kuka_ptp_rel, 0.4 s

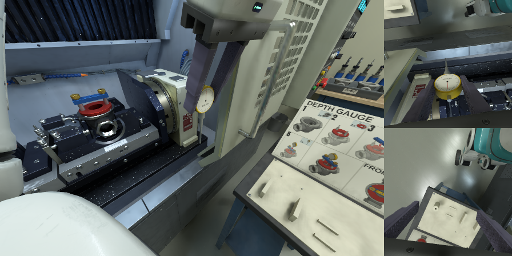R joints 159 55 -116 106 -45 111 -129, 313 -283 1266, 0 0 -100, 0 100 0, 128. L joints 150 21 -109 94 -49 109 -43, 364 157 1274, 9 33 -94, -96 27 0, 55. Torso joints 403. Base. Camera 145 46 1386, 68 42 -60, 52 -85 0

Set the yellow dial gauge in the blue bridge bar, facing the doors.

L: GRIP(45.1)
SET_base({forward -2.6, left -0.9, turn_left 7.34})
